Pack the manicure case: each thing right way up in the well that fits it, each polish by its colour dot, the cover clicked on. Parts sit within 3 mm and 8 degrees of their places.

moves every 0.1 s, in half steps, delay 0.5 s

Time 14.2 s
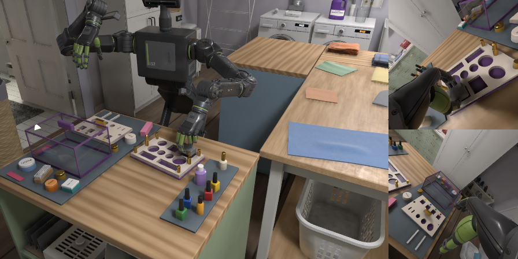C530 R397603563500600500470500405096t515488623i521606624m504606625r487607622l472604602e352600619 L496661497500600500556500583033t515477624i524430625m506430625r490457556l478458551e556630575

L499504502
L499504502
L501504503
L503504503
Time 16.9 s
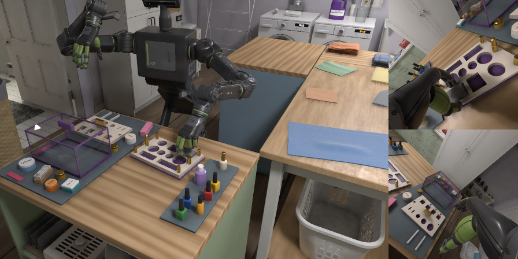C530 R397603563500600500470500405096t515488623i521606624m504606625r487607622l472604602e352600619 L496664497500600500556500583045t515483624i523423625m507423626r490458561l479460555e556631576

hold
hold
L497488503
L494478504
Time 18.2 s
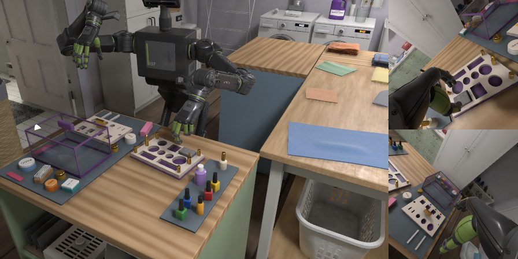C530 R397603563500600500470500405096t515488623i521606624m504606625r487607622l472604602e352600619 L492650499500600500556500583046t515483624i523423625m507423625r490459566l478461559e553626573

L414500540t501502500i500497500m500497500
L414498540
L415500539t500502500i500498500
L423508535
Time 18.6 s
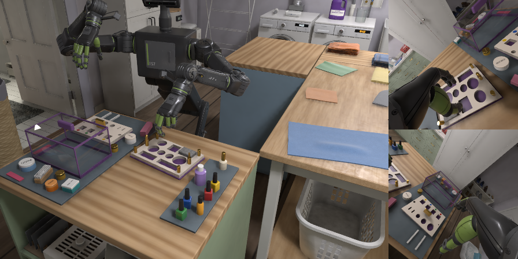C530 R397603563500600501470500405096t515488623i521606624m504606625r487607622l472604602e352600619 L475647506500600500556500583050t514486624i523421625m507421625r490459566l478461559e546626569

L437518528t500501500
L451526519
L465528512
L479526509e486508498
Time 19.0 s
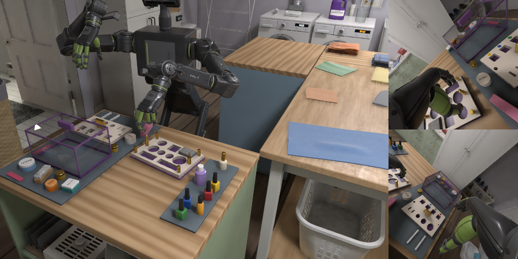C530 R396603563500600500470500405096t515488623i521606624m504606625r487607622l472604602e352600619 L456648514501600500556500583055t515488624i523418625m507418625r490459566l478461559e534626565

L488518508
L496508505
hold
hold
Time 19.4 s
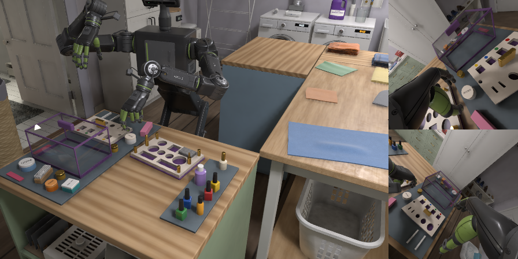C530 R396603563500600500470500405096t515488623i521606624m504606625r487607622l472604602e352600619 L441652520501600500556499583057t515489624i524417625m507417625r490459566l478461559e524629563

hold
hold
hold
L504498502
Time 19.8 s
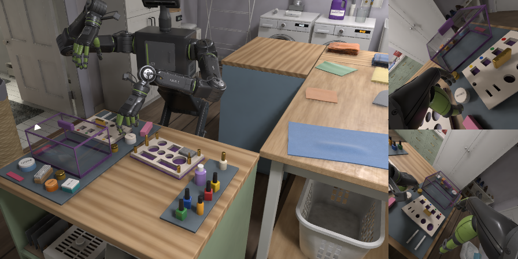C530 R396603563500600500470500405096t515488623i521606624m504606625r487607622l472604602e352600619 L437656521501600500556500583057t515489624i524417625m507417625r490459566l478461559e522630563

hold
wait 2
L501502503
L501506503
L504512502
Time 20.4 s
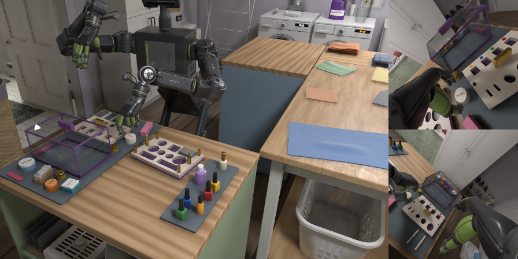C530 R396603563500600500470500405096t515488623i521606624m504606625r487607622l472604602e352600619 L438656521501600500556500583057t515489624i524417625m507417625r490459566l478461559e522630563

L506516502500498500500
L503520503
L501524503
L502522501
L502518501
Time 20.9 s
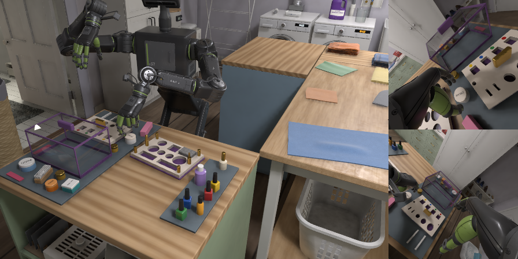C530 R396603563500600500470500405096t515488623i521606624m504606625r487607622l472604602e352600619 L438658521500600500556500583057t515489624i524417625m507417625r490459566l478461559e522631563

L500512500
L500508500
hold
hold
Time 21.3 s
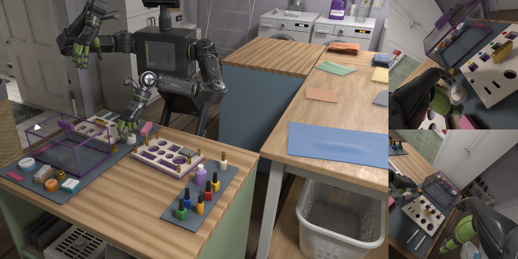C530 R396603563500600500470500405096t515488623i521606624m504606625r487607622l472604602e352600619 L438663521500600500556499583057t515489624i524417625m507417625r490459566l478461559e523633564

Lt500493500i500506500m500506500
Lt500487500i500512500m500512500
Li500512500m500512500
Lt500495500i500502500m500502500l501500500
